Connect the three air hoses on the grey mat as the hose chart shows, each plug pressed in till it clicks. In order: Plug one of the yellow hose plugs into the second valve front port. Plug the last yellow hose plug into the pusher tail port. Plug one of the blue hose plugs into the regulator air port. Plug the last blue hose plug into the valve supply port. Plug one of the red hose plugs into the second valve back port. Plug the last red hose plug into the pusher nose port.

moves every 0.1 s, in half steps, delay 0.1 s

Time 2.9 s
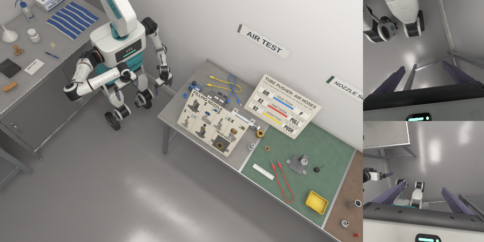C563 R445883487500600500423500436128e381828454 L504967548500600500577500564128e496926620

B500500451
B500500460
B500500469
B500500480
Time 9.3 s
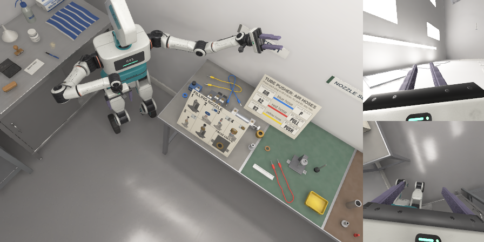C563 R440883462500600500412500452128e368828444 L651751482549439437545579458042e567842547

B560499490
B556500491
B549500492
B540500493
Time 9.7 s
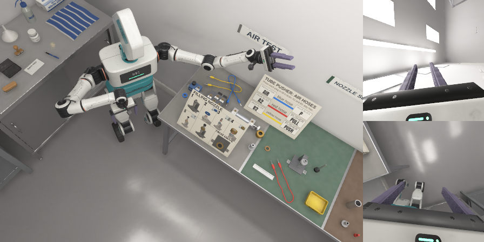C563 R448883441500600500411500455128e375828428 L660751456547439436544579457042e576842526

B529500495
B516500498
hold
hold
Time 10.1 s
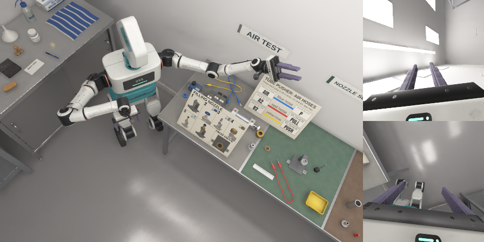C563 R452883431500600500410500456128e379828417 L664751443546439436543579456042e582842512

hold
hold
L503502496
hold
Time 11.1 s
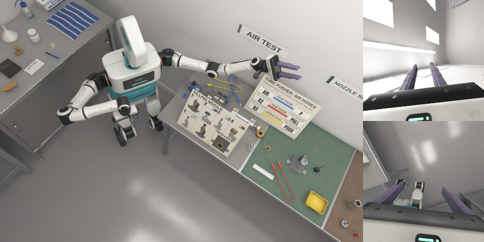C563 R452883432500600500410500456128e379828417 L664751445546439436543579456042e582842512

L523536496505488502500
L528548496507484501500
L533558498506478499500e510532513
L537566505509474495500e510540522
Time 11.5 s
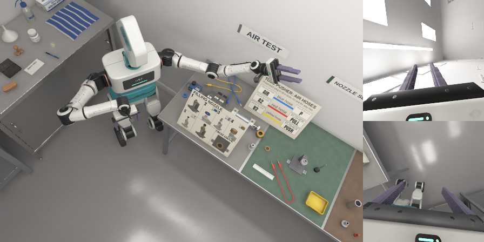C563 R452883432500600500410500456128e379828417 L669759444553442438546581463042e583846513

Re500498500 L538574515513470490500e510544526
L537576530515464482500e508546535
L534576545522458474500e510546547
L529570560528452464500e510544556
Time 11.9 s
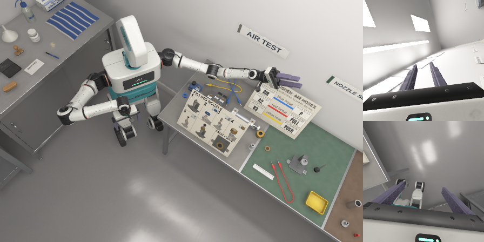C563 R452883432500600500410500456128e379828417 L677774447562442446559579483042e585856519

L516562569534450454500e506542568
L494554567542452444500e505534579
L472548557550454433500e503524583
L447548536557460425500
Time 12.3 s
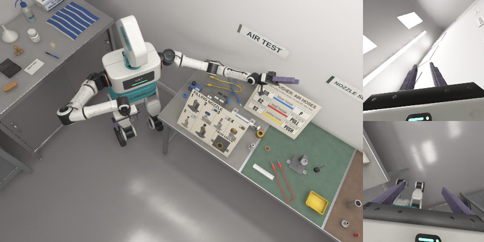C563 R452883432500600500410500456128e379828417 L680789461559434453580553527042e586865534

L424560508562470422500
L403580485568482421500e492488589
L388608468574496420500e488476582
L377642461578510422500e488460573
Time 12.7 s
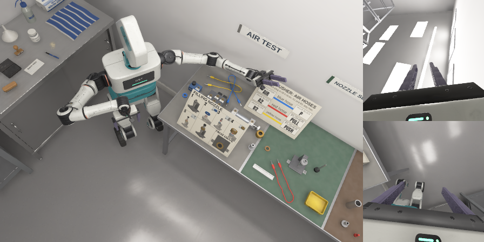C563 R452883432500600500410500456128e379828417 L665803464531433432582482555042e585866554

L373674470582522429500e486450565
L373700490586534436500
L376716523588542444500
L383720561587548454500
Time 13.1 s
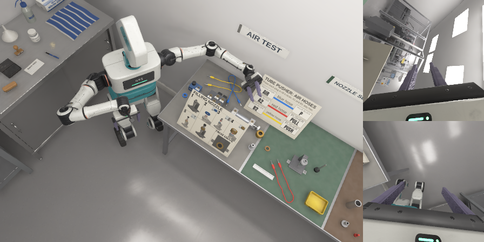C563 R452883432500600500410500456128e379828417 L637840458492479403558420512042e583855569

L390708595586550466500e489434517
L402686625585552476500e488432507
L415654648582552482500e492434493
L429620661578548491500
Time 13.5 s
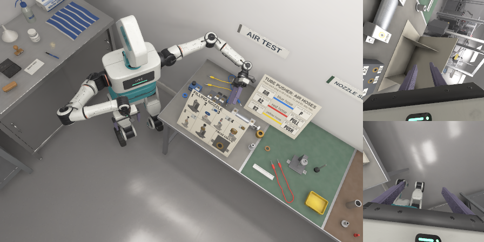C563 R452883432500600500410500456128e379828417 L612890482458552426522427436042e579837573

L442584663571544497500
L453554654566538500500
L463528639558532502500
L473510620549528505500
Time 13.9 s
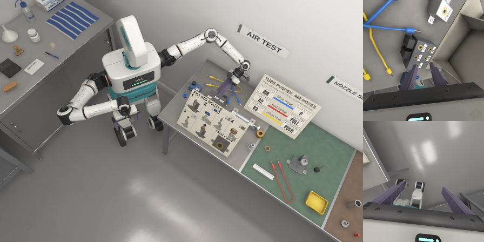C563 R452883432500600500410500456128e379828417 L601906513445578471499464407042e578829571

L481500598541522507500
L487494571532516505500
L491492546522512502500
L496494525510506501500
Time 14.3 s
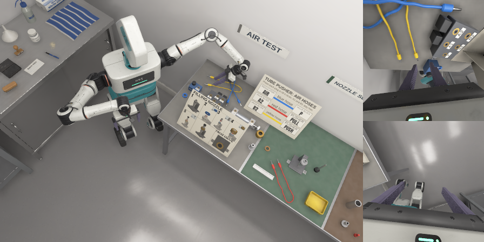C563 R452883432500600500410500456128e379828417 L597906536440580506484495401042e577823567

L500498509504502503500
hold
hold
L499500498
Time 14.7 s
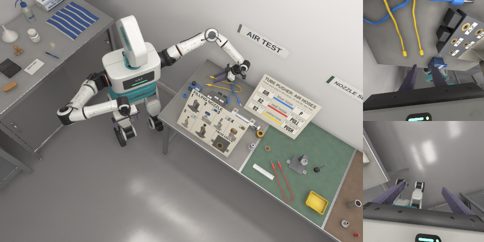C563 R452883432500600500410500456128e379828417 L596906539439579512481500402042e578823566

L497504499
L494518501
L490536503499498498500
L486552508499496498500e505510502
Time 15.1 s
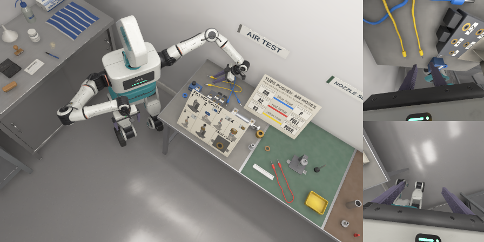C563 R452883432500600500410500456128e379828417 L596907539439579512481500402042e578823566

L484560509500496500500
L487552505502496499500
L492540502
L498530501
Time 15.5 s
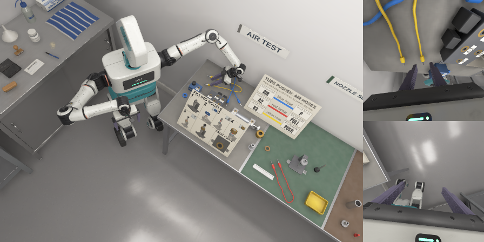C563 R452883432500600500410500456128e379828417 L592919540439579510483500401042e579826567

L500524500
L502518499
L500516500
L500514500
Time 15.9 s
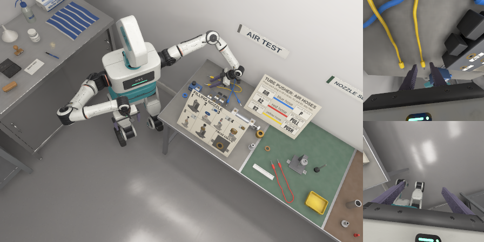C563 R452883432500600500410500456128e379828417 L592925540440579510484500401042e580830567

L500514500
L500512500
L500510500
L500506500
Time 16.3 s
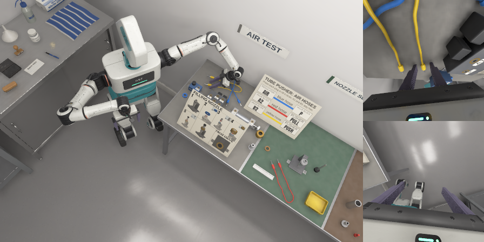C563 R452883432500600500410500456128e379828417 L592928541440579510484500401042e580832567

hold
hold
L497502502
L494500501
L494502501
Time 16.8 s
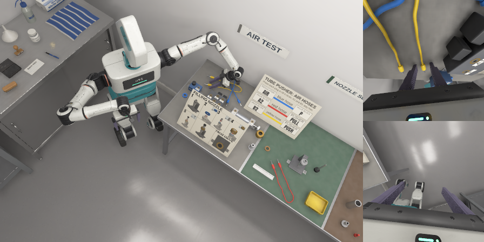C563 R452883432500600500410500456128e379828417 L592928541440579510484500401042e580832567

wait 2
L498504501500500500460
L498504501500500500460
L498504501501500502460
hold
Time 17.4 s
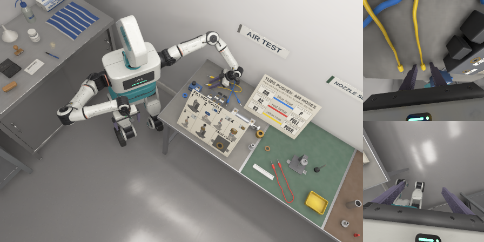C563 R452883432500600500410500456128e379828417 L592928541440579510484500401042e580831567

L497504502500500500500
L497504502500500500474
hold
L498504501
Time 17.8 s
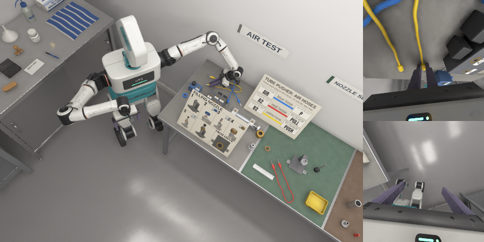C563 R452883432500600500410500456128e379828417 L591928541440579510484500401014e580831567

hold
hold
L498478501
L501448502
L514422504499506494500
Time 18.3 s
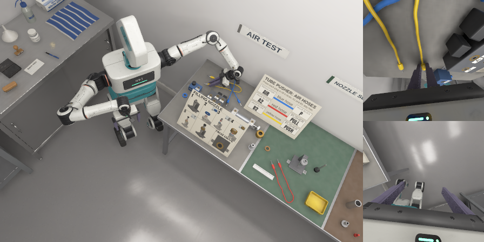C563 R452883432500600500410500456128e379828417 L591925541439579510484500401014e580830567

L525412509498512488500
L537408514497516483500
L544410517497520481500
L545412516495522478500
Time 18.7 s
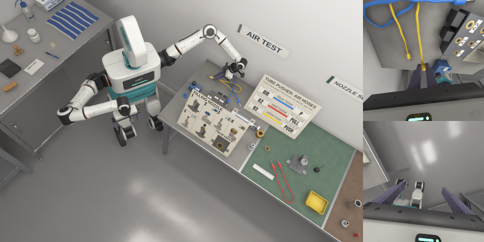C563 R452883432500600500410500456128e379828417 L598905543449585513475500403014e574817567

L544410514492524477500
L542408513491526475500
L538406511489526476500
L535406510488526475500
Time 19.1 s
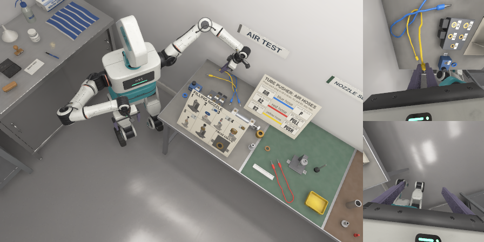C563 R452883432500600500410500456128e379828417 L607885546468594515457500410014e566806570

L532404508485528474500
L525402504484530475500
L521400500481530474500
L516402496478532473500e463502544
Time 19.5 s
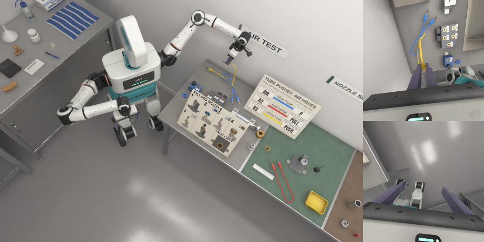C563 R452883432500600500410500456128e379828417 L614864547490599508438500421014e555800576

L510404492476532474500e471512546
L505408488475532475500
L498412480472534479500
L493418474470534480500
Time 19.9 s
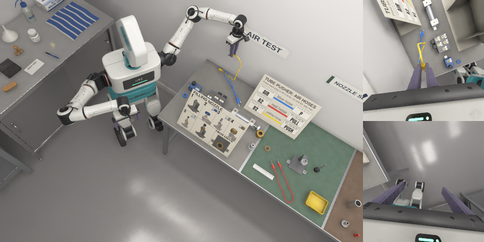C563 R452883432500600500410500456128e379828417 L616843545509599489421501439014e548801585

L488424470470534483500
L482430464468534483500
L477434458467534486500
L473440451468534488500
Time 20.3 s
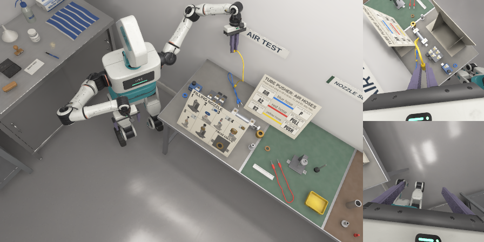C563 R452883432500600500410500456128e379828417 L612826538516592463408500462014e546805591

L471446448467532491500
L474458453471526493500
L481474465479518496500
L489488481490510499500
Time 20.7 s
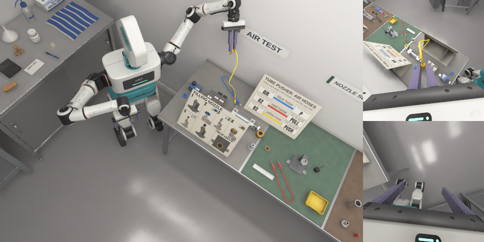C563 R452883432500600500410500456128e379828417 L606815528511580441401501483014e548810594

L496496493496504500500
hold
hold
hold
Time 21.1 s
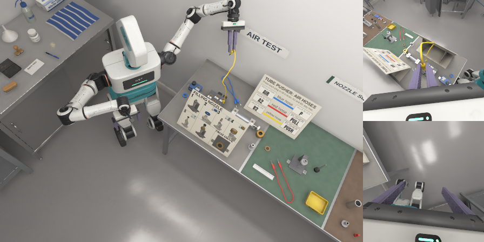C563 R452883432500600500410500456128e379828417 L605814526509578438401500486014e549811594

hold
hold
hold
hold
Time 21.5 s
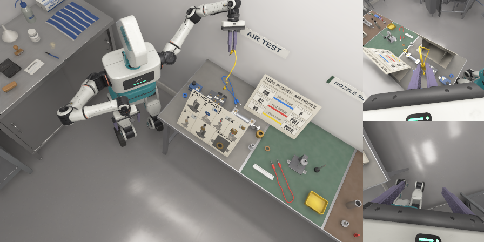C563 R452883432500600500410500456128e379828417 L605815526509578438401500486014e549811594

hold
hold
hold
hold
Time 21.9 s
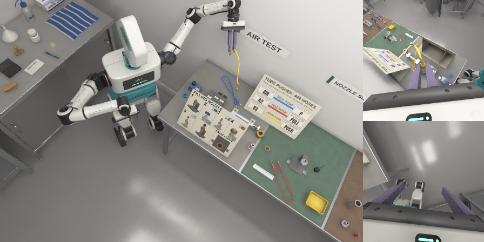C563 R452883432500600500410500456128e379828417 L605815526509578438401500486014e549811594

hold
hold
hold
hold
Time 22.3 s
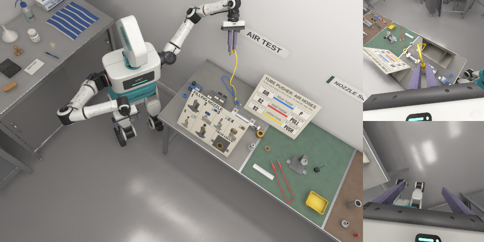C563 R452883432500600500410500456128e379828417 L605815526509578438401500486014e549811594

hold
hold
hold
hold
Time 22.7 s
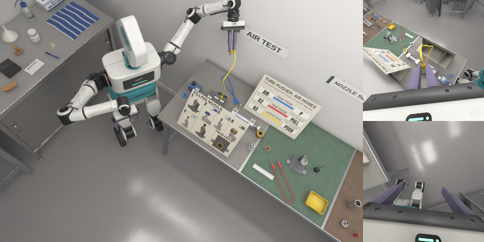C563 R452883432500600500410500456128e379828417 L605814526509578438401500486014e549811594

hold
hold
hold
hold
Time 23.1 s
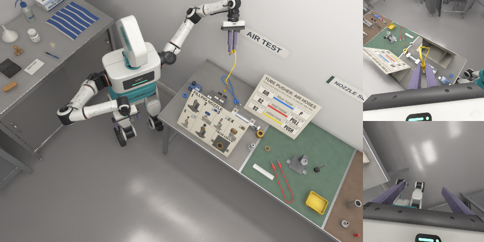C563 R452883432500600500410500456128e379828417 L605814526509578438401500486014e549811594

hold
hold
hold
hold
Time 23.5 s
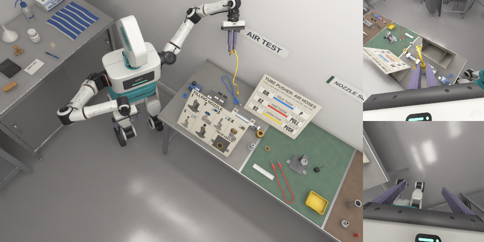C563 R452883432500600500410500456128e379828417 L605815526509578438401500486014e549811594

hold
hold
hold
hold
